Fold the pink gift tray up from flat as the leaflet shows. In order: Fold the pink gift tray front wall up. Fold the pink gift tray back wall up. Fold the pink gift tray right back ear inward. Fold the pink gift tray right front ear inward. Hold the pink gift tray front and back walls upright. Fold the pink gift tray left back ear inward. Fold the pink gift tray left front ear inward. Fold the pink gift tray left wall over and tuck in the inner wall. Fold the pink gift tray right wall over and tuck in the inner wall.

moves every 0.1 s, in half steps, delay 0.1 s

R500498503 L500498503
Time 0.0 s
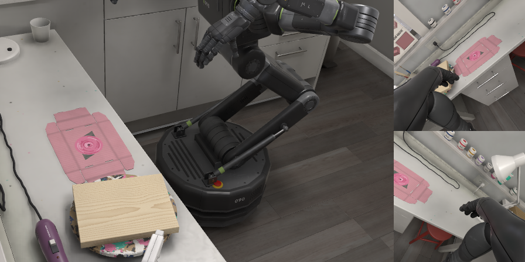C539 R468675621500600500410500457096t515488623i521606624m504606625r487607622l472604602e456636704 L533683558500600500590500543096t515512623i521394624m504394625r487393622l472396602e630657577

B501503500
B504510500
B508521500
B512531500
B515539500
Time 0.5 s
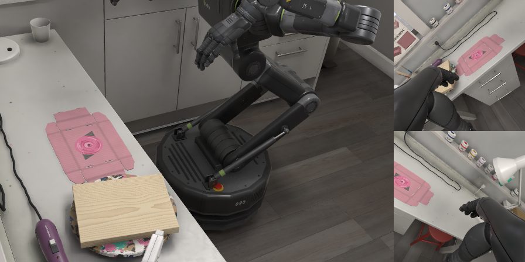C539 R469674614500600500410500457096t515488623i521606624m504606625r487607622l472604602e457636695 L534683551500600500590500543096t515512623i521394624m504394625r487393622l472396602e631657569

B518546500
B520551499
B521555499
B522557500
L499498501 B522556500
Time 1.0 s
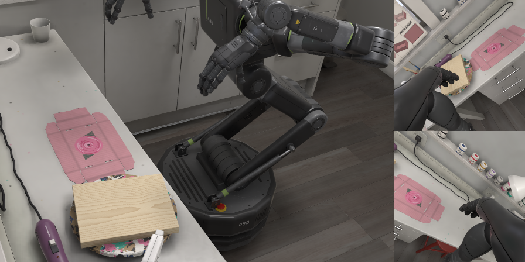C539 R471675583500600500410500457096t515488623i521606624m504606625r487607622l472604602e459636665 L536683520500600500590500543096t515512623i521394624m504394625r487393622l472396602e633657538

B520553500
B518548499
B516542500
B514534500
B510524500
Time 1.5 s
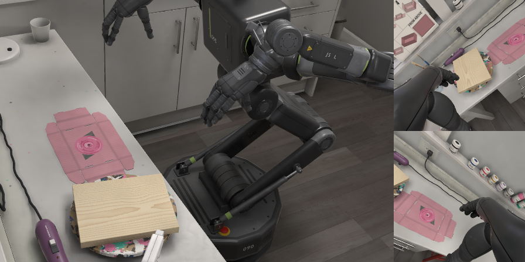C539 R473675556500600500410500457096t515488623i521606624m504606625r487607622l472604602e461636639 L538683493500600500590500543096t515512623i521394624m504394625r487393622l472396602e634657512

B506515500
hold
hold
hold
hold
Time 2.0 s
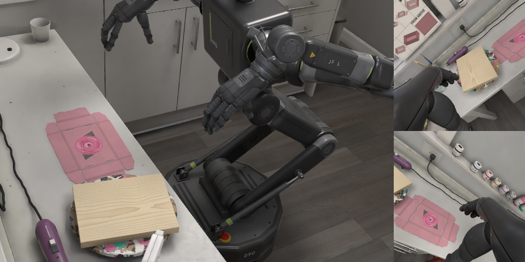C539 R473674553500600500410500457096t515488623i521606624m504606625r487607622l472604602e461636635 L538683490500600500590500543096t515512623i521394624m504394625r487393622l472396602e635657508

hold
R500500497
hold
hold
hold
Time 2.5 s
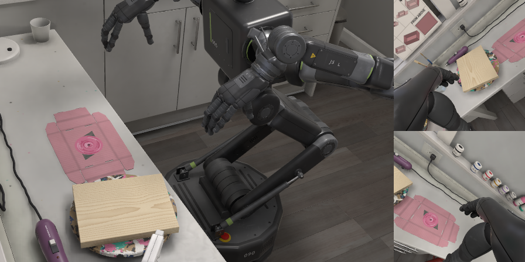C539 R473675552500600500410500457096t515488623i521606624m504606625r487607622l472604602e461636634 L538683489500600500590500543096t515512623i521394624m504394625r487393622l472396602e635657508

hold
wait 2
Li501500500r500513502l500503502
Li502500500m501500500r501546492l502524507
Li502500500m502500500r502560468l506556494
Lr502547450l507559464
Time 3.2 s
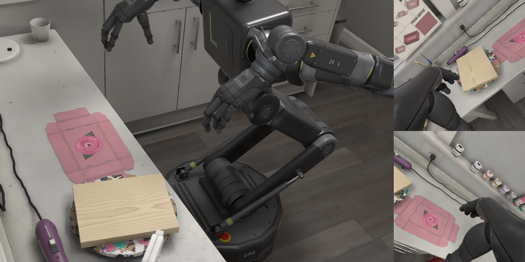C539 R473675552500600500410500457096t515488623i521606624m504606625r487607622l472604602e461636634 L538683489500600500590500543096t515512623i523395624m505394625r488441611l474427609e635657508

Lr502518457l504535454
Lr501503478l501506469
Ll500499487
Lr500500498
Rm500497500 Lr500500498l500500498
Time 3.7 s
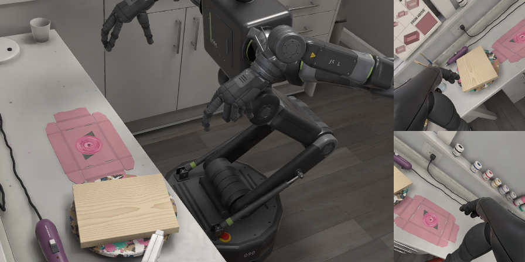C539 R473675552500600500410500457096t515488623i521606624m504606625r487607622l472604602e461636634 L538683489500600500590500543096t515512623i523394624m506394625r490460568l478461561e635657508

Ri498500500m500480498r500487501l500497502 Ll500500499
Ri496500500m500453483r500460494l502476507
Ri495500500m502446459r502440468l506444494
Rm503463455r503452451l507441464
Ri498500500m502487470r502478455l504465454
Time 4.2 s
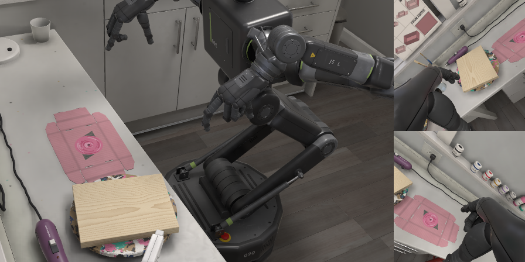C539 R473675552500600500410500457073t515488623i516604624m506546587r489544590l478546594e461636634 L538683489500600500590500543096t515512623i523394624m506394625r490460566l478461560e635657508

Rr501496477l501494469
Rm500500496l500501487
Rr500500498
Rl501500498
R503502500497500497500l500500499
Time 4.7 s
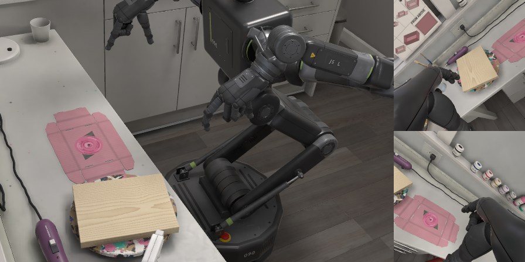C539 R473675552500600500410500457072t515488623i515606624m506544574r490540567l479539560e461636634 L538683489500600500590500543096t515512623i523394624m506394625r490460566l478461560e635657508

R508506494494500492500l500500499
R514510491491500486500e496506501
R520512486488502480500e496504504
R525514483484502476500e493508504
R532516481480504469500e489514506
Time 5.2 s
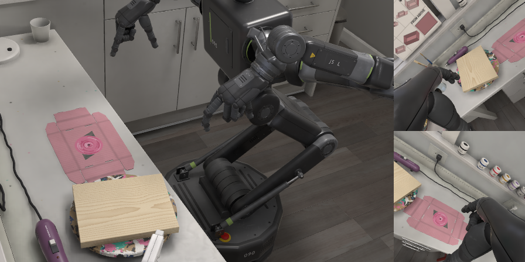C539 R478678549513599492410509458072t515488623i515606624m506544574r490540567l478539560e460638635 L538683489500600500590500543096t515512623i523394624m506394625r490460566l478461560e635657508

R541518478478506462500e486518509
R545516477477508455500e485522507
R550510474474510450500e486520509
R556502474474512444500e483524512
R560498475475514437500e483528509
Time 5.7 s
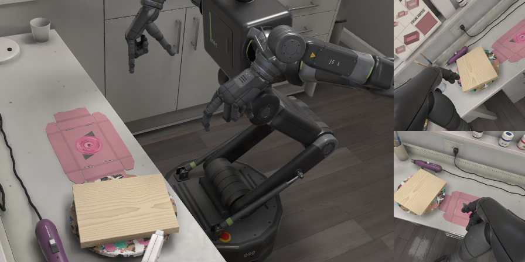C539 R492681541550581469416536460072t515488623i515606624m506544574r490540567l478539560e456643638 L538683489500600500590500543096t515512623i523394624m506394625r490460566l478461560e635657508

R559486476475518428500e482530513
R556476476476522421500e482532513
R553464479480524414500e482534513
R548454482483526408500e482536516
R538442484486528400500e482538516
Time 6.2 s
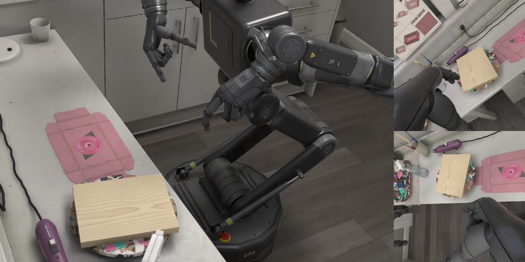C539 R508672534580524445451579463072t515488623i515606624m506544574r490540567l478539560e451651641 L538683489500600500590500543096t515512623i523394624m506394625r490460566l478461560e635657508

R524434484488528394500e485536513
R510426487494528388500e486536512
R493424490498528384500e485542513
R474426492502526380500e486542512
R456432491504526375500
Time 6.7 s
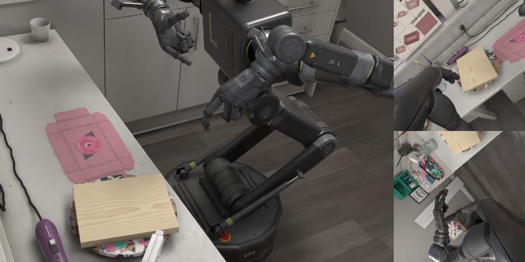C539 R508651529547452426532587463072t515488623i515606624m506544574r490540567l478539560e448660645 L538683489500600500590500543096t515512623i523394624m506394625r490460566l478461560e635657508

R439446491508526371500
R424462493509524370500
R411482494511524371500
R404504496511526371500e494536497
R402528500512526373500e496530499
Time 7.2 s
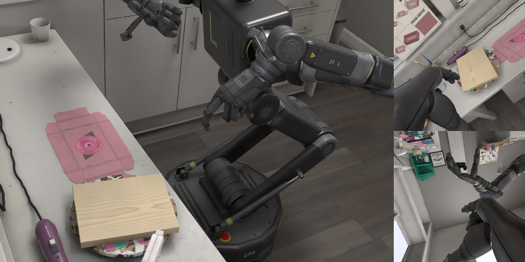C539 R485643526465453419587515453072t515488623i515606624m506544574r490540567l478539560e446669646 L538683489500600500590500543096t515512623i523394624m506394625r490460566l478461560e635657508

R405552506511528377500e497530497
R410572513511532382500e497530497
R418590518511534388500e499530496
R425604525514538391500e499532496
R440610534512542398500e500532494
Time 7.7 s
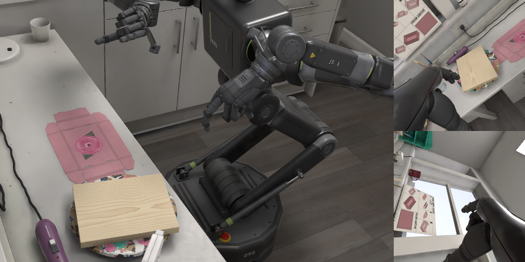C539 R461666529428524435545444430072t515488623i515606624m506544574r490540567l478539560e445677646 L538683489500600500590500543096t515512623i523394624m506394625r490460566l478461560e635657508

R453616540513544404500e501532493
R463616544514546411500e501532493
R473614549514548416500e501534493
R482610553513550423500e503534491
R491602552514548430500e503532491
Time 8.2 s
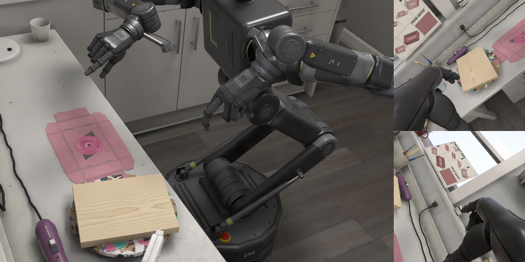C539 R452698542451581467466448422072t515488623i515606624m506544574r490540567l478539560e445686645 L538683489500600500590500543096t515512623i523394624m506394625r490460566l478461560e635657508

R499592552515546439500e504532490
R506580551515544447500e506530491
R509568548516540454500e506528491
R511558544515536462500e506524491
R512548539512530470500e504520496
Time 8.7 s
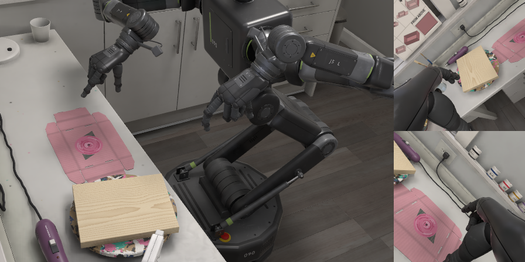C539 R455720555486599492422484439072t515488623i515606624m506544574r490540567l478539560e446694644 L538683489500600500590500543096t515512623i523394624m506394625r490460566l478461560e635657508

R510536532511526477500
R509524525510520481500
R507516518507512487500
R506508511504506493500
hold
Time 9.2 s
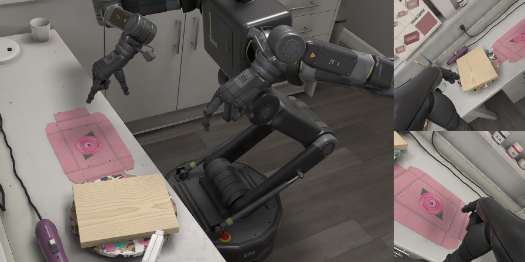C539 R458726562500600500413500452072t515488623i515606624m506544574r490540567l478539560e447698644 L538683489500600500590500543096t515512623i523394624m506394625r490460566l478461560e635657508

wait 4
R500498503
hold
hold
L496500504500502500500i500502501
L469512515500516500500t500498501i500503501m500501500
L438526526499530501500t500491503i500506502m500504501r500500499l501500499
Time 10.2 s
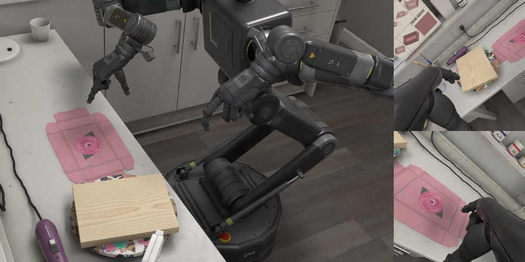C539 R458726562500600500412500452072t515488623i515606624m506544574r490540567l478539560e447698644 L536684490500600500592500539096t515512623i523396625m506394625r490460566l478461560e633657505

L420536531499536501500t500499500i500501500m500501500r499500500l501500500
L418538532499538501500t500501500m500501500r500500501
L420538534499538501500t500502499r500500501
L423536534499538501500i501496499
L424536532499538501500
